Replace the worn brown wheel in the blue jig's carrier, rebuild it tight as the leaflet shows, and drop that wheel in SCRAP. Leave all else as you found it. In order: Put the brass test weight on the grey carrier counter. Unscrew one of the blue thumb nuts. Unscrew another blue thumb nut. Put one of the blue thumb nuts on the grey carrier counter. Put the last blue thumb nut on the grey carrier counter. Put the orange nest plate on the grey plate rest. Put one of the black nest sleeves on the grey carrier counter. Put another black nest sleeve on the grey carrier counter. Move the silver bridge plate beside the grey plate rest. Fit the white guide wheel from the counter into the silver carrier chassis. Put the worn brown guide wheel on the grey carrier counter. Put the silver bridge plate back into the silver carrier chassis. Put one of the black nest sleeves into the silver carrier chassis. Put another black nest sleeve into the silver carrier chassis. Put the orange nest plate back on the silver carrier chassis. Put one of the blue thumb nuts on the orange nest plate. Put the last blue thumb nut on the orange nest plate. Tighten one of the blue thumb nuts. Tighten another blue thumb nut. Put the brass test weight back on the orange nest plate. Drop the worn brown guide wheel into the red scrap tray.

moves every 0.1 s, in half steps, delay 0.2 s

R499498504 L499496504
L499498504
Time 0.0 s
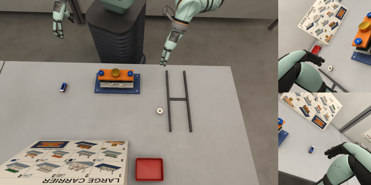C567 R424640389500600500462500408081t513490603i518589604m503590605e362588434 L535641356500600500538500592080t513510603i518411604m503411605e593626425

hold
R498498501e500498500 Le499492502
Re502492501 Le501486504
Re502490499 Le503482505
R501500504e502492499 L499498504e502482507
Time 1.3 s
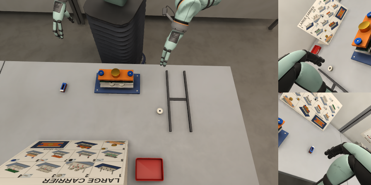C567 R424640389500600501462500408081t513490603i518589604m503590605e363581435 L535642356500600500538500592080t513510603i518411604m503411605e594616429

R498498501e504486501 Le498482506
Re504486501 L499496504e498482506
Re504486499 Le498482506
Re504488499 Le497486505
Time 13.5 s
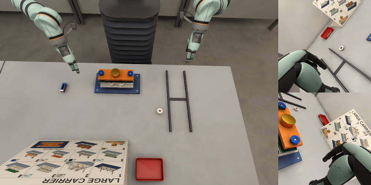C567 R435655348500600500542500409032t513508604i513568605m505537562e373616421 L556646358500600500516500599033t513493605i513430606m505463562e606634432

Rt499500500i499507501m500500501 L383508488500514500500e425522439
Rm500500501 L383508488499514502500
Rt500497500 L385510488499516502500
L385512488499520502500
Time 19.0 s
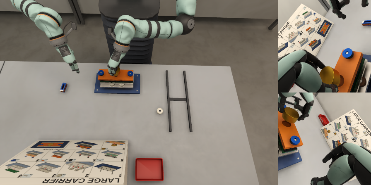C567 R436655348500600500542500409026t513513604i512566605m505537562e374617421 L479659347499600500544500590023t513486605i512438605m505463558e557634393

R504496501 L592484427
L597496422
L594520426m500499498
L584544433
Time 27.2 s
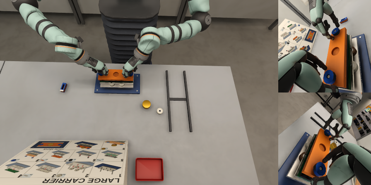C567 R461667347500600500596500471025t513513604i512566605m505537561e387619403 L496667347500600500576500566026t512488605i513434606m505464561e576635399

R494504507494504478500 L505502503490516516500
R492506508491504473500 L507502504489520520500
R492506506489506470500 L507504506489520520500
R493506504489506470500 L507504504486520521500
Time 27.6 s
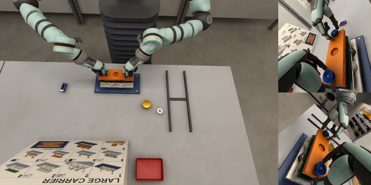C567 R461668348509600497595491469026t513512604i512566605m505536562e385621408 L496667347494600496579507561027t512488605i513434606m505464562e579635401

R494506507490506475500 L507504504486522521500t500499500
R492504516493504486500 L507504504489520520500
R489500526497502495500 L510504503491518518500
R487496526 L518500496493510511500
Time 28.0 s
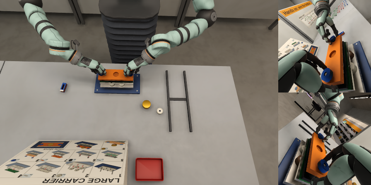C567 R459669349530595489589468467026t513512604i512566605m505536562e384628418 L497668348478597489586525545027t512488605i513433606m505464562e585636406

R482496522 L525498492
R476498514i501494500 L526498495
R472498505i500492500 L527498501i499504500
R473496493i499491499 L522498512i500506499
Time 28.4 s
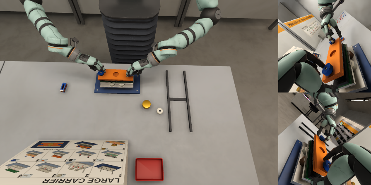C567 R457669353532594487588466466029t513512604i513572605m505536562e381628424 L500669347469594486586534537028t512488605i513430606m505464562e589634407

R476498481i497490499 L520498520i500508499
R483500471i496491499 L510498525i502508499
R497500466i496497500 L499500529i502507500
R509498475i497502500 L485502531i502504500
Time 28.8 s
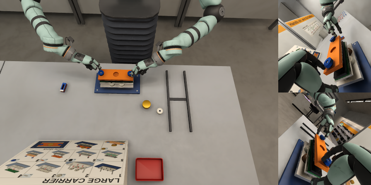C567 R452669353532594488588466467025t513512604i516563605m505536562e379627425 L506669348469594486586534538027t512487605i511431605m505464562e594633409

R518498486i498506501 L478498527i502501501
R524496494i498508501 L475498518i502497501
R529496501i499510501 L471500507i501494501
R530498512i499512501 L475498493i500491501
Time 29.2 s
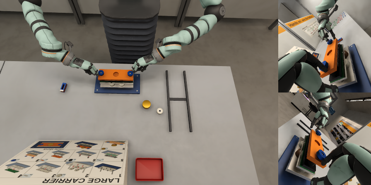C567 R453669347532594487588466466022t513512604i512557604m505536562e382628421 L504669352469594486586534537022t512487605i513441604m506464562e595634412

R529496522i500511500 L481498485i499488501
R518494532i501505500 L494496478i499487501
R506496531i502500500 L503496474i497490500
R494498523i501497500 L511496476
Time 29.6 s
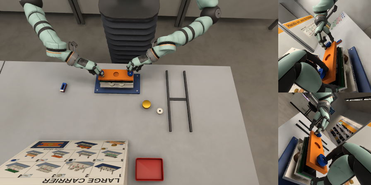C567 R457669348532594488587466466029t513512604i511571605m505536562e383629420 L499669352469594487587534537023t512487605i516438605m506464562e590636410

R485498519i501495500 L515498481i498500500
R478498513i500494500 L521498491i498502500
R474496504i500492500 L522496502i499503500
R473496493i499490500 L522496512i499504500
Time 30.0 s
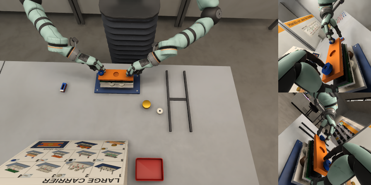C567 R457669353532594488588466466030t513512604i513574605m505536562e381628424 L501669347469594486586534537029t512487605i513428605m506464562e590634407

R474498481i498489500 L518498517i501506500
R481498470i497488499 L508498523i502508500
R489500462i494489499 L497498528i502508500
R502504461i493494499 L482502528i503507500
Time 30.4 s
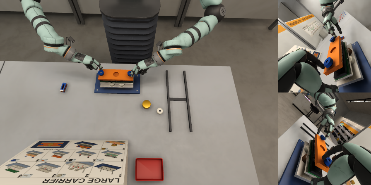C567 R453669354532594488588466468029t513512604i519571606m505536562e379627425 L506669348469594486586534537029t512487605i510428605m506464562e594632409

R515502473i495503500 L475504518i502502501
R524500488i495508501 L475498510i501497501
R531498500i496511501 L474498504i500493501
R530496512i497513501 L476498496i499488501
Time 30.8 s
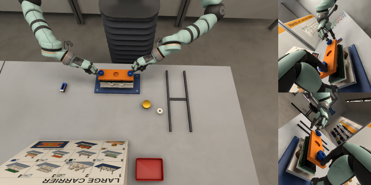C567 R452669347532594488588466467021t513512604i513554604m505536562e382628420 L504669353469594486586534537022t512487605i513442604m506464562e595634412

R527498524i497513500 L481498485i498485501
R517498529i498506500 L490498475i498484501
R505496528i499500500 L499496471i498487500
R492496523i500498500 L509496475i497492500
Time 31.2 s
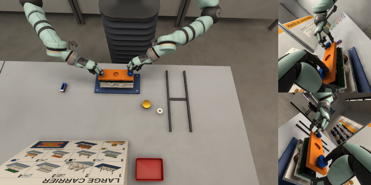C567 R458669348532594488588466466028t513512604i511570605m505536562e383628420 L499669352469594487587534537023t512487605i515439605m506464562e591635410

R483498518i501496500 L517496484i498500500
R478498513i501493500 L520496493i499505500
R474496505i501490500 L522496502i501507500
R470496494i500487500 L520498511
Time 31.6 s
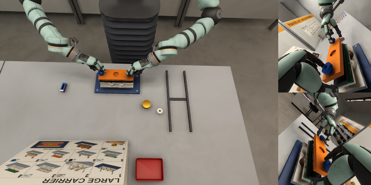C567 R457669353532594488588466466031t513512604i511575605m505536562e381628424 L501669346469594487586534537029t512487605i512426605m506464562e590633407

R472496480i499487500 L516498519i501506500
R479498470i497486500 L508498525i502507500
R487498463i494485499 L497500528i503507500
R496500460i491485498 L483502526i503504500
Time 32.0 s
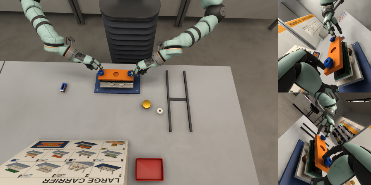C567 R453669354532594488588466468030t513512604i518573606m505536562e379627425 L506668348469594486586534537028t512487605i511430605m506464562e594632409

R503502459i490486498 L476500512i501500500
R509504459i489487497 L472502497i499498500
R512504464i488488497 L471504486i499497500
R511502476i488487497 L474504481
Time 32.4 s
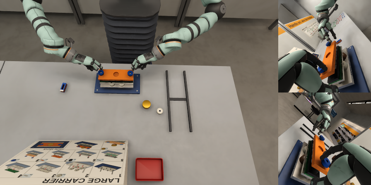C567 R455668352533594489589466470027t513512604i522567606m505536562e382628421 L504668355469594485586534537024t512487605i514437605m506464562e595633412

R506500500i494482497 L479500478e480506491
R501498513i497488498 L486498474i498491501e483502487
L497498470i497491501
L510496478i497496500
